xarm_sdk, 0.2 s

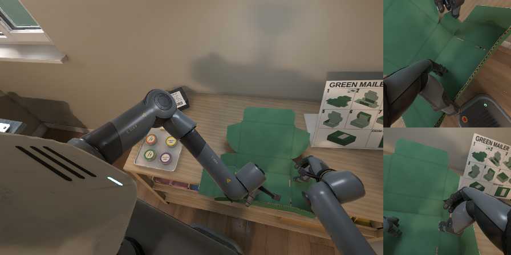R 484 -249 897, -8 33 -94, 99 -7 -11, 34, tips 17 22 123, 26 72 125, 6 72 125, -13 40 67. L 366 -119 822, -39 2 -92, -92 6 39, 95, tips 18 4 123, 29 -106 123, 6 -109 124, -13 -40 67. Base. Camera 112 -113 1649, 45 36 -82, 44 -89 -15
right.set_servo_cartesian([484.4, -249.1, 897.0, -173.3, -18.9, 84.0])
right.set_gripper_position(301)
right.move_thumb(16.9, 21.5, 123.4)
right.move_index(25.8, 71.9, 125.0)
right.move_middle(5.6, 72.0, 124.7)
right.move_ring(-13.1, 40.1, 66.7)
left.set_servo_cartesian([366.3, -119.1, 822.4, 156.7, -0.3, -93.7])
left.set_gripper_position(840)
left.move_thumb(18.2, 4.0, 123.2)
left.move_index(29.1, -106.0, 123.5)
left.move_middle(5.6, -108.7, 124.2)
left.move_ring(-13.1, -40.3, 66.8)
base.move(0.0, 0.0, 0.0)

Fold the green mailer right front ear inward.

right.set_servo_cartesian([455.4, -277.3, 892.5, -171.2, -20.5, 87.7])
right.move_thumb(17.0, 21.4, 123.7)
right.move_index(26.3, 71.8, 124.9)
right.move_middle(5.6, 71.6, 124.8)
right.move_ring(-13.2, 40.1, 67.2)
left.set_servo_cartesian([365.3, -118.1, 814.2, 154.6, -0.7, -93.9])
left.set_gripper_position(717)
left.move_thumb(21.1, -16.7, 124.7)
left.move_index(29.4, -105.8, 123.8)
left.move_middle(5.6, -120.7, 121.9)
left.move_ring(-13.1, -40.3, 66.2)
